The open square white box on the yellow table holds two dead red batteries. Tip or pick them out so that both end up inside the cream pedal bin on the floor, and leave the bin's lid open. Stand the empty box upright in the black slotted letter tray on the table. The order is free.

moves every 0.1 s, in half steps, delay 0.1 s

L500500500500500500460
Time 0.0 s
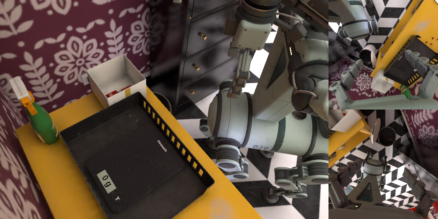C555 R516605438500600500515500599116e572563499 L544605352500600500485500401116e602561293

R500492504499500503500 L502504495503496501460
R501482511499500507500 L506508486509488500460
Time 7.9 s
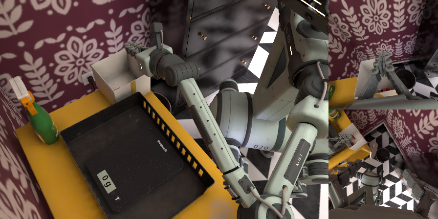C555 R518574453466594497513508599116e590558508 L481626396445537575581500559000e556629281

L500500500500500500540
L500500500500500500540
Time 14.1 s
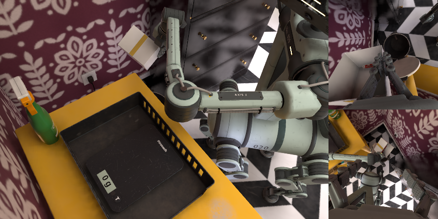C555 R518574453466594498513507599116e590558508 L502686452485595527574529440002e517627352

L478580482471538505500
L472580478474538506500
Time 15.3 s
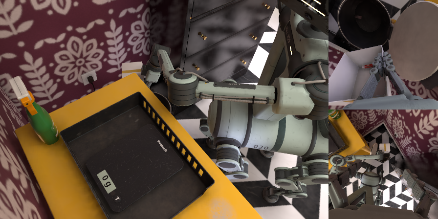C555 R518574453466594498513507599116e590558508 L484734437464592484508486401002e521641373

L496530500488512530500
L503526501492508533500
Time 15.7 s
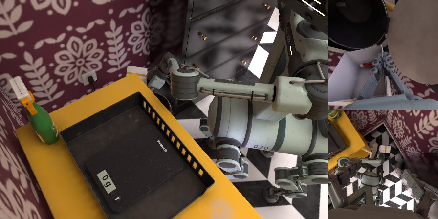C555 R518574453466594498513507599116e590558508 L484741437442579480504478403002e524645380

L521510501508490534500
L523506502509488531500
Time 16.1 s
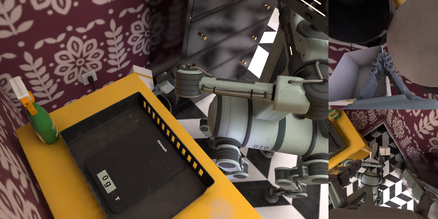C555 R518574453466594497513507599116e590558508 L488743438426563478517486402002e527651386

L515504499505490520500
L511502499505492515500
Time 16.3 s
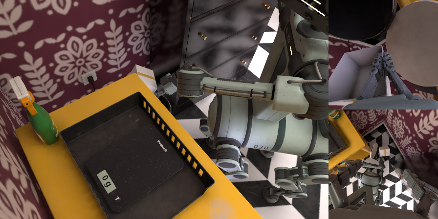C555 R518574453466594497513507599116e590558508 L490743438421557477522490403002e530654388

L507500501
hold
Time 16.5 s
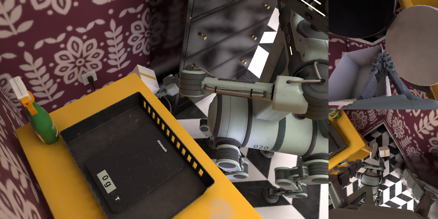C555 R518574453466594497513507599116e590558508 L491743438419554476525493403002e530655389

hold
hold
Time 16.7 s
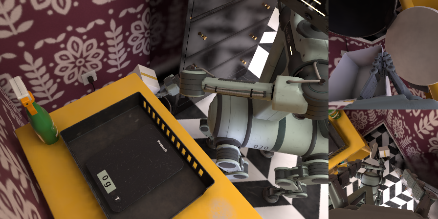C555 R518574453466594497513507599116e590558508 L492743438419554476525493403002e530655389

L496482500505500497500
L489462501513500494500
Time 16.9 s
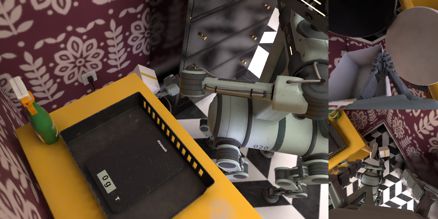C555 R518574453466594497513508599116e590558508 L491742438420555476525495403002e529653388

L484444503518498491500
L482430504522496491500
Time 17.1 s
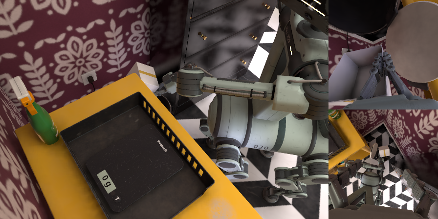C555 R518574453466594497513508599116e590558508 L490736438422559480525500403002e526648384

L480416505526496489500
L479408503528496489500
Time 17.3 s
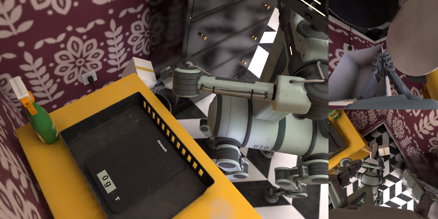C555 R518574453466594497513508599116e590558508 L488727439425564485527509404002e522640378

L480400501530496488500
L481396498530496488500
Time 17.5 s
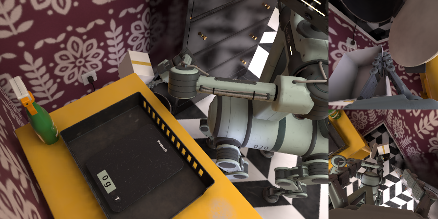C555 R518574453466594497513508599116e590558508 L486715439428569492529519406002e519633370

L483398493530494488500
L487398487530492488500
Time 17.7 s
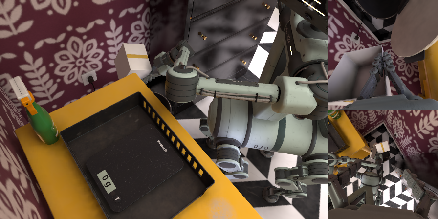C555 R518574453466594497513508599116e590558508 L484704438432573499532528409002e517626361

L490398485532492489500
L492398484532492489500
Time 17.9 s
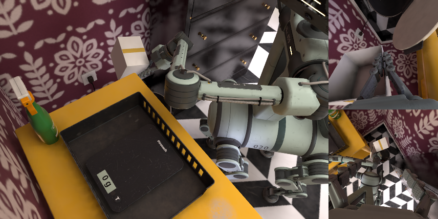C555 R518574453466594497513508599116e590558508 L483692436435576506536537414002e517621351

L491400478531490487500
L489402472531488487500
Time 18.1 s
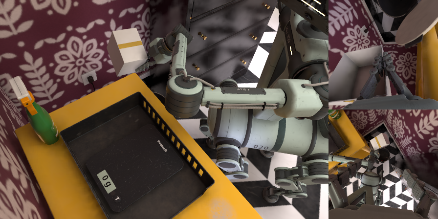C555 R518574453466594497513508599116e590558508 L482681434439578513541546421002e518616342

L486406467532488489500
L488408461534486488500
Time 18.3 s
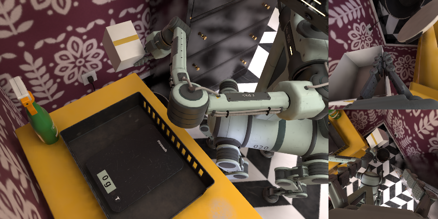C555 R518574453466594497513508599116e590558508 L481670430442579521547553429002e520614333

L491408455536484487500
L495410449535484485500
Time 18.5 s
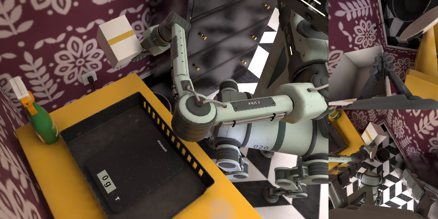C555 R518574453466594497513508599116e590558508 L480660425444578528554560440002e523613323

L496416442535484485500
L497422435535482485500
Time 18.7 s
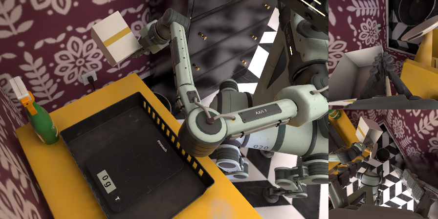C555 R518574453466594497513508599116e590558508 L479650419447577536561564453002e527612314

L499428429535480485500
L501434426537480484500e558500418
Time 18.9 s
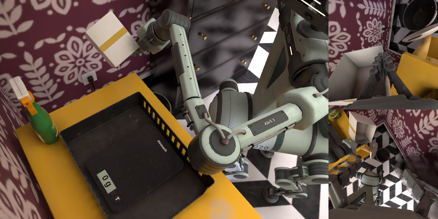C555 R518574453466594497513508599116e590558508 L480642411449575542568566466002e533613304

L505440420536480482500e563506420
L509442415535480481500e568514422
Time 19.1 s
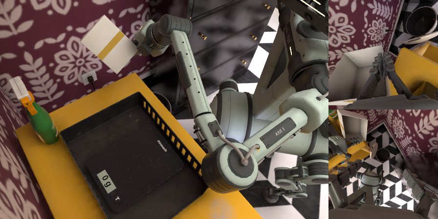C555 R518574453466594497513508599116e590558508 L480635402450571549574565482002e540613295

L515448412535480481500
L518454409535480481500
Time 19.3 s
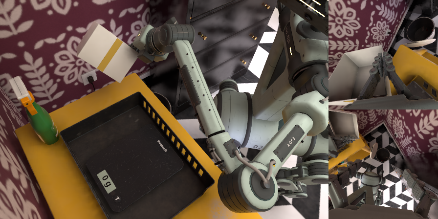C555 R518574453466594497513508599116e590558508 L482628392451568555580560496002e548615287

L519462408535480481500
L521468407537478480500
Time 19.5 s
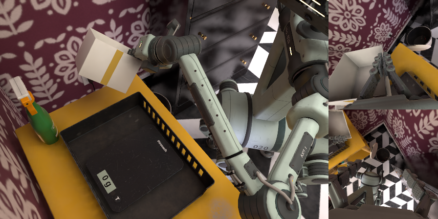C555 R518574453466594497513508599116e590558508 L484624382451563560584554511002e558617279

L525474405539478479500
L528480404536480478500
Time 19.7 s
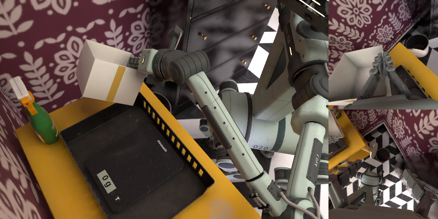C555 R518574453466594497513508599116e590558508 L487621371451557565586544526002e570620273

L528488404536480478500
L528498408536480478500
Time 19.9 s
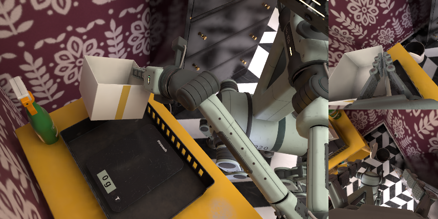C555 R518574453466594497513508599116e590558508 L491619360450552569587532538002e582622269

L528504413532482480500
L529508419531482481500
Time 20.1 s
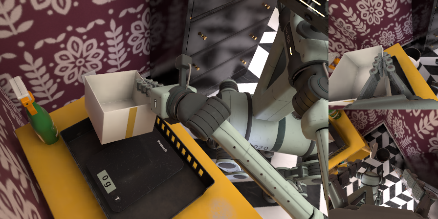C555 R518574453466594497513508599116e590558508 L494619351449546572585520548002e594623267

L526516431530482483500e588512492
L522528445526484485500e575514499
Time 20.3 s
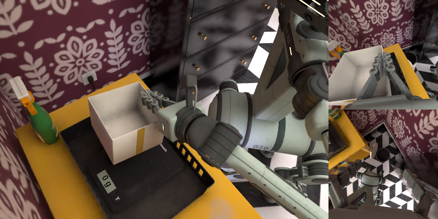C555 R518574453466594497513508599116e590558508 L497621343446541574583508556002e604624266

L516540461518492491500e555508499
Re500496500 L510548475e537504502
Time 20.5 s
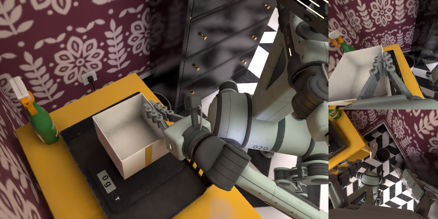C555 R518574453466594497513508599116e590558508 L499625338445537575581500559002e611625266

L505548488499500498500e521502503
L503544496e512502501
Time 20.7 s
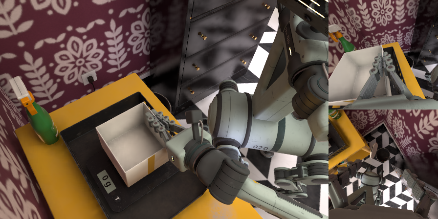C555 R518574453466594497513507599116e590558508 L500630336445537575581500559002e613625266

L501538497
L499532498
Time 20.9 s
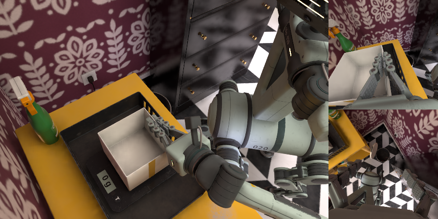C555 R518574453466594497513508599116e590559508 L500635336445537575581500559002e614625266

L498524501
L500516500
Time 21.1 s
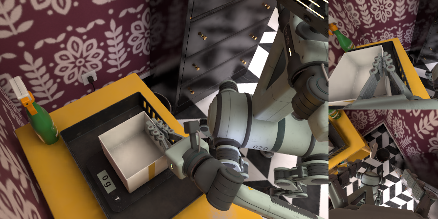C555 R518574453466594497513508599116e590559508 L500638336445537575581500559002e614625267

L500508500
hold
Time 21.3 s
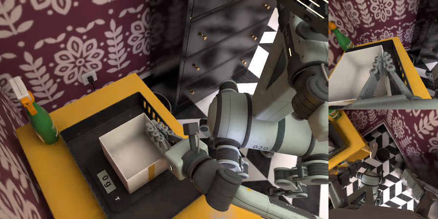C555 R518574453466594497513508599116e590558508 L500639336445537575581500559002e615625267

hold
L500502500500500500540
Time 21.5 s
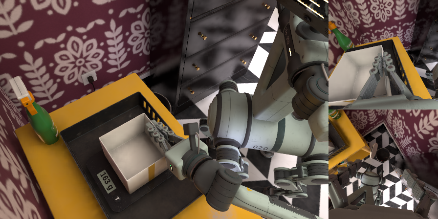C555 R518574453466594497513508599116e590558508 L500639336445537575581500559002e615625267

L500502500500500500540
L500502500500500500540
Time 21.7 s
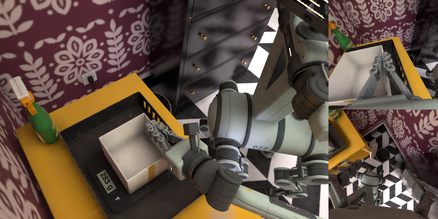C555 R518574453466594497513508599116e590558508 L500639336445537575581500559002e615625267

L500502500500500500540
L500502500500500500540
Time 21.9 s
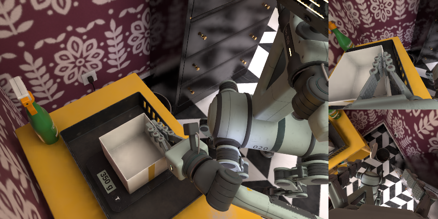C555 R518574453466594497513508599116e590559508 L500639336445538575581500559009e615625267

L500500500500500500540
L500498500500500500534
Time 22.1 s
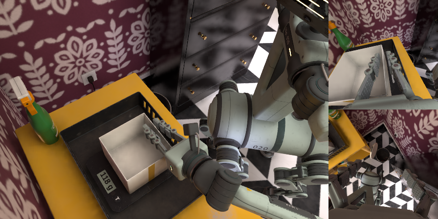C555 R518574453466594497513508599116e590559508 L500639336445538575581500559035e615625267

hold
hold
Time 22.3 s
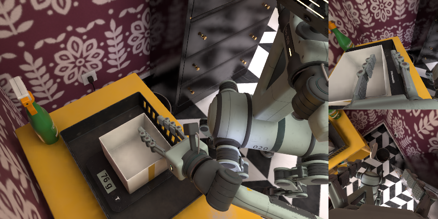C555 R518574453466594497513508599116e590559508 L500639336445538575581500559055e615625267

hold
L503492496
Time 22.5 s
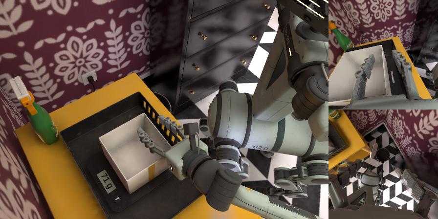C555 R518574453466594497513508599116e590559508 L500639336445538575581500559055e615625267

L506478490
L512462483
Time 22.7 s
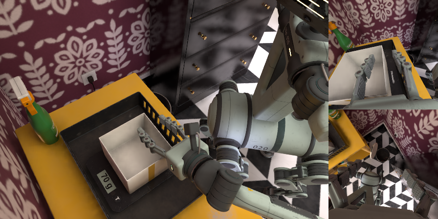C555 R518574453466594497513508599116e590559508 L501636335445537575581500559055e615625267

L518450478
L534446479
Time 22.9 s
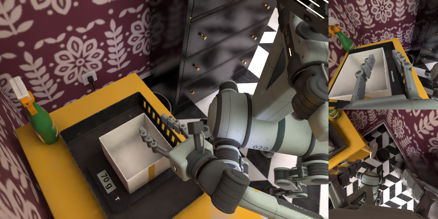C555 R518574453466594497513508599116e590559508 L503631333445538575581500559055e617625267

L555450489e542512508
L564458499500500500538
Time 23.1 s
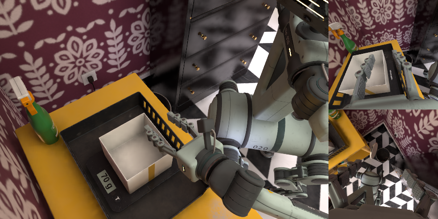C555 R518574453466594497513507599116e590558508 L509625331445538575580500559055e622626268

L563470507
L554484509
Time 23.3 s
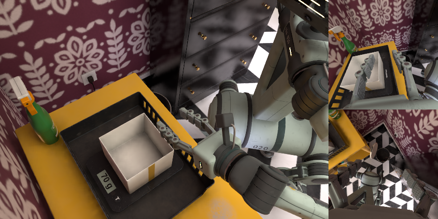C555 R518574453466594497513507599116e590558508 L516622332445538574580500560055e628627269

L539490507
L525494506
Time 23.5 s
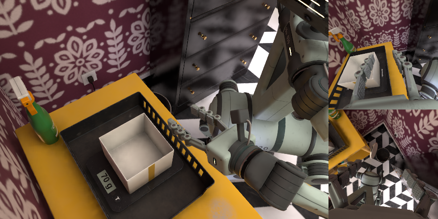C555 R518574453466594497513508599116e590558508 L520620333445538574580500560065e632628270

L513496503
hold
